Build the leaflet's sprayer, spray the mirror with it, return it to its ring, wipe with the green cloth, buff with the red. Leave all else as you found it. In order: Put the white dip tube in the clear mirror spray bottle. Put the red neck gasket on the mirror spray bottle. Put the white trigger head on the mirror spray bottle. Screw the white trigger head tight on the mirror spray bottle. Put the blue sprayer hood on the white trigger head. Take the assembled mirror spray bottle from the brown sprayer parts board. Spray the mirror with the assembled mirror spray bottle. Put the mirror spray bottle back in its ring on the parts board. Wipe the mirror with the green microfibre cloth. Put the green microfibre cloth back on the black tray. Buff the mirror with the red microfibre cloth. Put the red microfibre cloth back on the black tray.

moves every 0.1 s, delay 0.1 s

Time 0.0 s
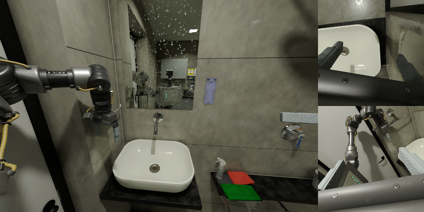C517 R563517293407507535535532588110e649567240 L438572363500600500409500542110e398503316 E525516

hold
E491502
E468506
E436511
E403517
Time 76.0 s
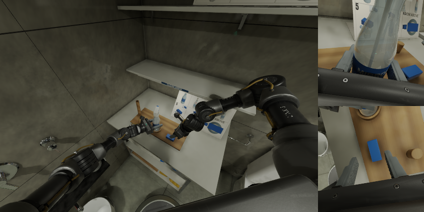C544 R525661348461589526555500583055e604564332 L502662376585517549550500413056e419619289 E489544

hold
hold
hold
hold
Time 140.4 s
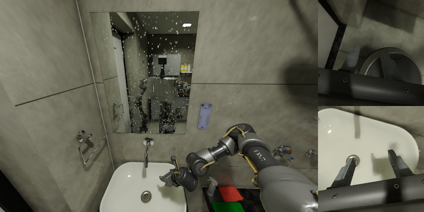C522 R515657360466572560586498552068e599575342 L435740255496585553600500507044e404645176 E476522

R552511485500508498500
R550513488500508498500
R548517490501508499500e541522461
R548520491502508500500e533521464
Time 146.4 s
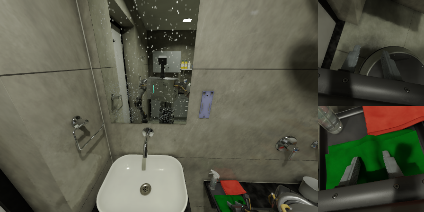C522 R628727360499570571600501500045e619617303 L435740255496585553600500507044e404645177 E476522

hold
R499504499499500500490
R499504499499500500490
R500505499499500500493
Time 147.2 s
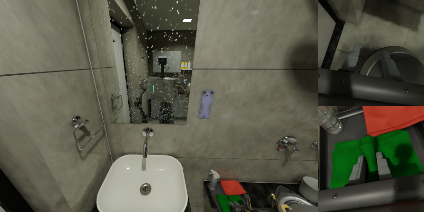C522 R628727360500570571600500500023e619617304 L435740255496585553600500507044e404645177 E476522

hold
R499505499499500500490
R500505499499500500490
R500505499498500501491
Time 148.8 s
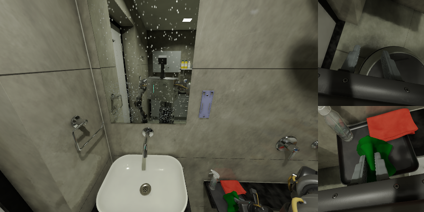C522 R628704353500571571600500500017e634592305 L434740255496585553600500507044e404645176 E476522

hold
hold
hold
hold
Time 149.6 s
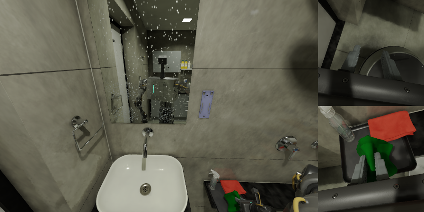C522 R628703353500571571600501500017e634592305 L434740255496585553600500507044e404645176 E476522

R500489500e499490501 L500490500e500490501
R499482500e500483500 L500483500e500483500
R499476500e501477499 L500477500e499479499
R500474500e502474499 L500474499e498477498
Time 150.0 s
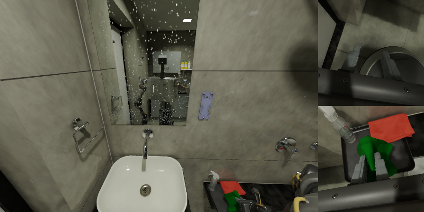C522 R628703353500571571600500500017e634590305 L435739255496585553600500507044e403643176 E476522

R500475500e502475499 L499475499e498478498
R500479500e500479500 L500479500e500479500
R500479500e500480500 L500480501e500479501
R500479500e500479500 L500479500e500479501
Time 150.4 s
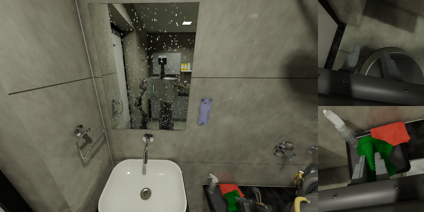C522 R628702353500571571600501500017e634589305 L434738255496585553600500507044e403643176 E476522

R500480500e500480500 L500480500e500479500
R499479499e499480500 L500480500e501479500
R500478499e500478500 L500478500e501478500
R500478500e500478500 L500478500e500478500
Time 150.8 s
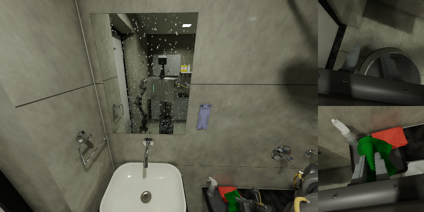C522 R628702353500571571600501500017e634589305 L434738255496585553600500507044e403643176 E476522

R500480500e499480501 L500480500e500479501
R500485500e497485501 L500485500e503481502
R500491500e497492501 L500492500e503488502
hold
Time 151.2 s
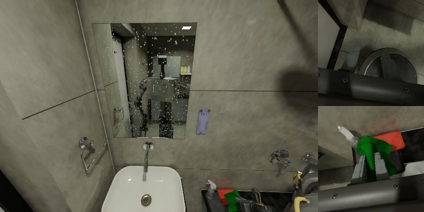C522 R628703353500571571600501500017e633591305 L435740255496585553600500507044e404645176 E476522

hold
hold
hold
hold
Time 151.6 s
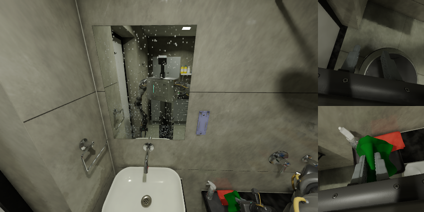C522 R628703353500571571600501500017e633592305 L434740255496585553600500507044e404645176 E476522

hold
hold
hold
hold
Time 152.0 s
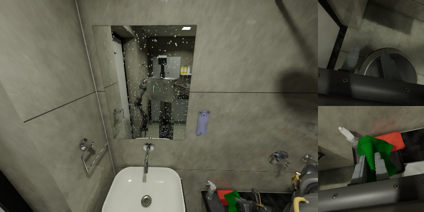C522 R628703353500571571600501500017e633592305 L434740255496585553600500507044e404645176 E476522

R496498502500499500500
R478492507501498502500
R459485513503496505500
R450479516504495506500
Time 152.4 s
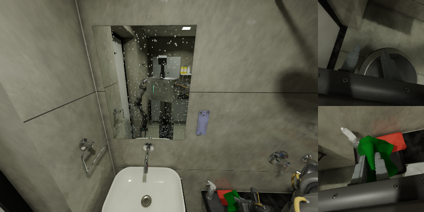C522 R622701355497570571600502502017e633590306 L434740255496585553600500507044e404645176 E476522

R450475516504495506500
R451472515504494506500
R452471513505494505500
R454469512505494505500
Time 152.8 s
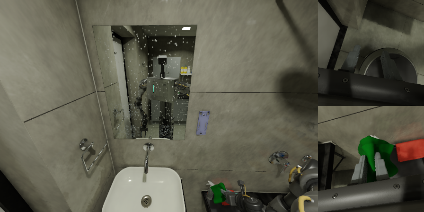C522 R601691361486565575599510509017e634587308 L435740255496585553600500507044e404645176 E476522

R454467512505494505500
R455465512505493504500
R455464510506493503500
R457463509506493503500
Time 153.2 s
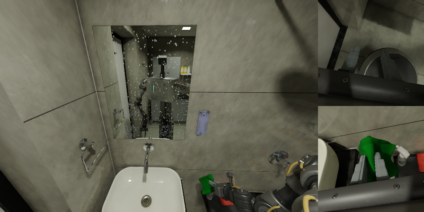C522 R582676366477559578597514519016e634584309 L434740255496585553600500507044e404645176 E476522

R457462509506493504500
R458462508506493504500e496494508
R458461508506494503500e495495509
R458461508505494502500
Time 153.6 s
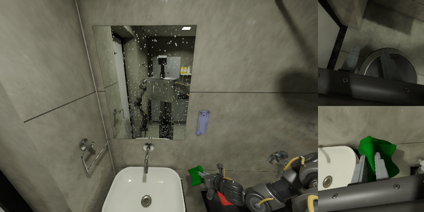C522 R563661370467551580594516529016e632582312 L434740255496585553600500507044e404645176 E476522

R458461507505493502500
R459460506506493502500
R459460505506494502500
R459461505506494501500
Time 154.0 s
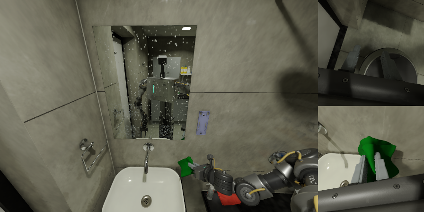C522 R546644373459543580591516538016e630581316 L434740255496585553600500507044e404645176 E476522

R458462506506494501500
R457463506506494501500
R456463505505494501500e480497522
R455464504505494500500
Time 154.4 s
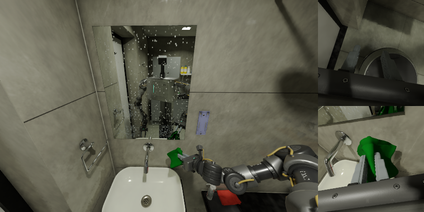C522 R528628375452536580587513547016e623581324 L434740255496585553600500507044e404645176 E476522

R455467505505494500500
R453469505505495500500
R452472506505496500500
R450475506504496499500e459493530
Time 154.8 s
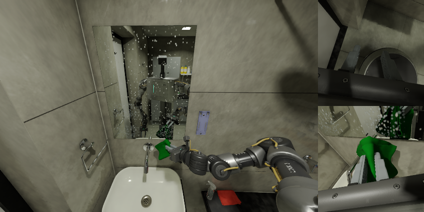C522 R508614378446530579584510554016e610580334 L434740255496585553600500507044e404645176 E476522

R449479506504497499500e456488529
R447485506503498499500e451491527
R445491507503498498500
R445496508502499498500
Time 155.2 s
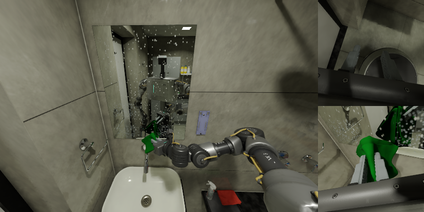C522 R486606381444527578582505557016e589577346 L434740255496585553600500507044e404645176 E476522

R447503508501500498500
R448509509501501498500
R449515509500502498500
R451520509500503498500
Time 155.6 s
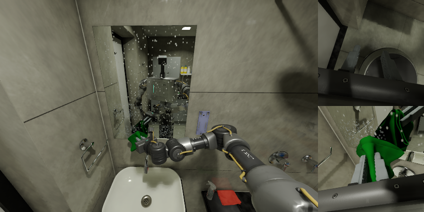C522 R463608385446527579583502556016e566580351 L434740255496585553600500507044e404645176 E476522

R452525509499503498500
R455528509499504498500
R460529511499504498500
R477519522
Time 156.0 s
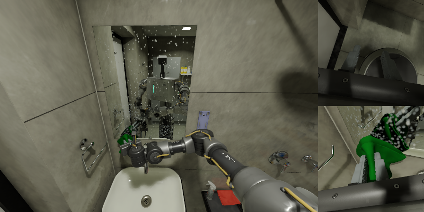C522 R443619389451530582586500551016e543587348 L435740255496585553600500507044e404645176 E476522

R494507531
R503501527
R504501515
R503501509
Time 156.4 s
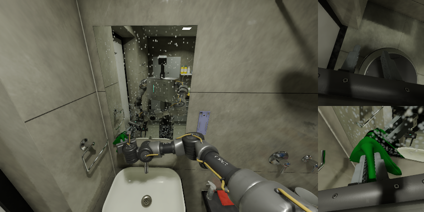C522 R439622399452530582586500551016e541588348 L434740255496585553600500507044e404645176 E476522

R502501509
R502501509
hold
R503501508
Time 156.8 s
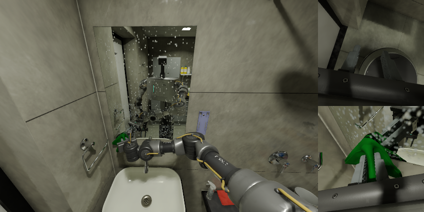C522 R439622401451530582586500551016e541588349 L435740255496585553600500507044e404645177 E476522

hold
hold
R502501508500502500500
hold
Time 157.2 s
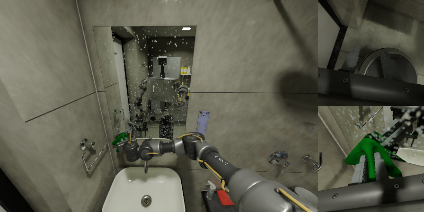C522 R439622401451530582586500552016e541588349 L435740255496585553600500507044e404645177 E476522

hold
R482500508
R465496508501501500500
R471476507504501501500
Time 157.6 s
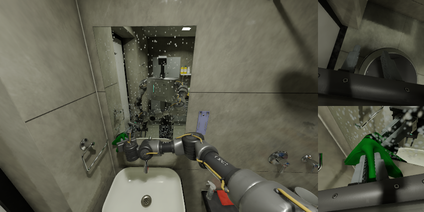C522 R433621401451531582586500551016e532588347 L434740255496585553600500507044e403645177 E476522

R488455507506501503500
R500442507507501505500
R506439507508501505500
R505439508508501505500
